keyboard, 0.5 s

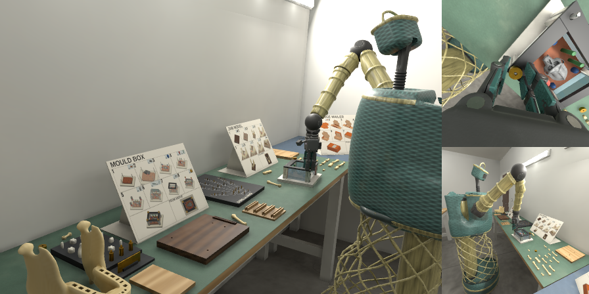R 482 521 1917, 0 100 0, -1 0 100, 31. Base. Camera 1487, 1 22 97, 100 -4 0

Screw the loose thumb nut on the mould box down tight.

> q56
